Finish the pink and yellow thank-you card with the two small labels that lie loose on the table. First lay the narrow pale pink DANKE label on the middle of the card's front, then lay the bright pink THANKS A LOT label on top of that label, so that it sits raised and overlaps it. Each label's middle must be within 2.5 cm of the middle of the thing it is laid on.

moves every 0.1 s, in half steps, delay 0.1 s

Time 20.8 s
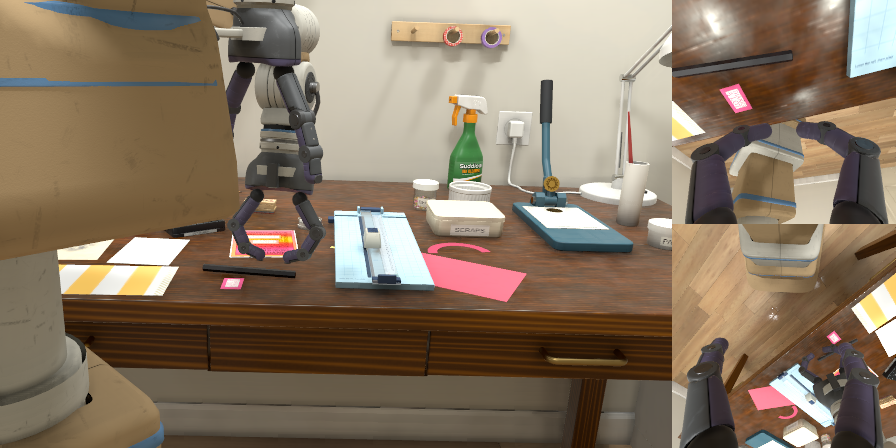C516 R483529410500600500429500570126t500426646i500574647e520449375 L480571446496598480598500480028t500523630i500478630e434480468

L446502521500476500500
L448516521500474500500
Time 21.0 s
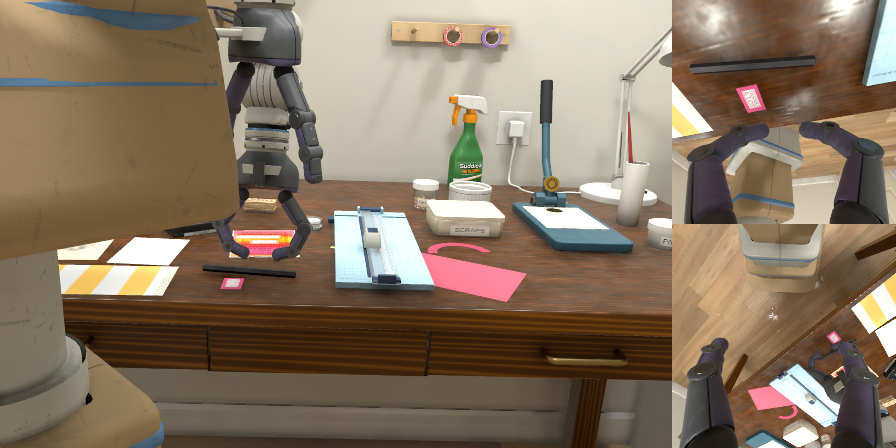C516 R483529410500600500429500570126t500426646i500574647e520449375 L475571448498598479599500488032t500525630i500476630e427481472

L456530516500478500500
L475536508500488500500
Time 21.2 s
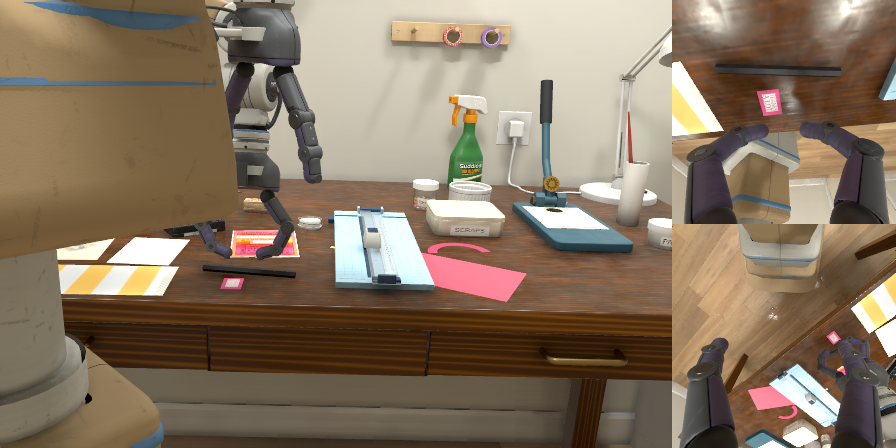C516 R482529410500600500429500570126t500426646i500574647e520449375 L469574451500598479600500498032t500525630i500476630e421483475

L490538503
L498528500
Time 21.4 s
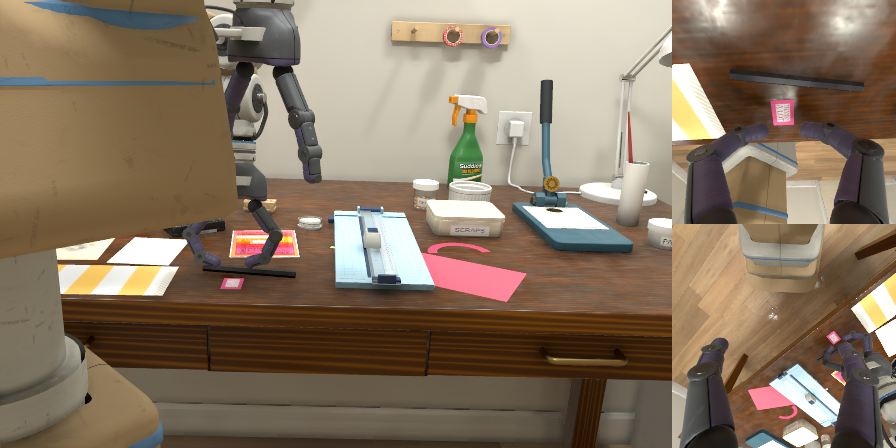C516 R483529410500600500429500570126t500426646i500574647e520449375 L467579452501598479600500501032t500525630i500476630e420486474

L500518496
L500508498
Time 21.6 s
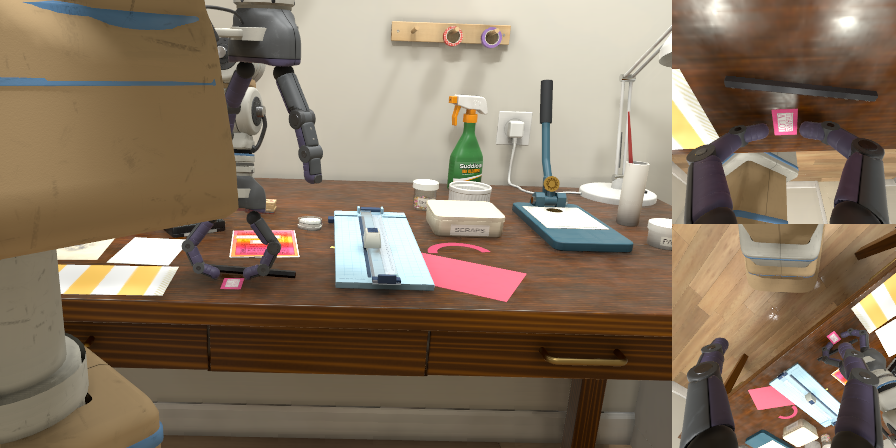C516 R483529410500600500429500570126t500426646i500574647e520449375 L467582452500598479600500501032t500525630i500476630e421487474

L498502498
hold
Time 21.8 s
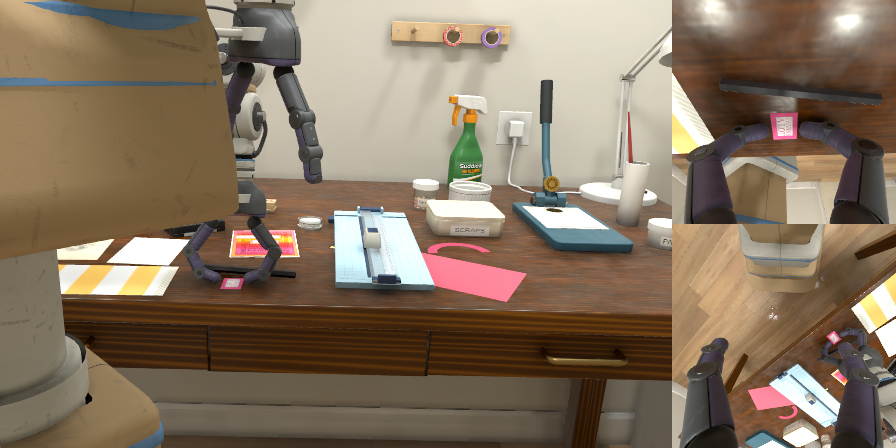C516 R483529410500600500429500570126t500426646i500574647e520449375 L467583452501598479600500501032t500525630i500476630e421488474

hold
Lt500493501i500504501
Lt500493500
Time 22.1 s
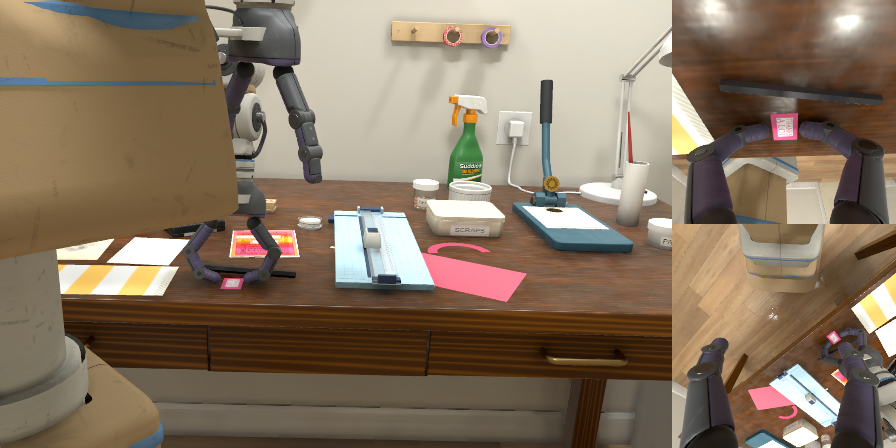C516 R483529410500600500429500570126t500426646i500574647e520449375 L467583452501598479600500501031t500524630i500477630e421488474

Li500504500
Li500505500
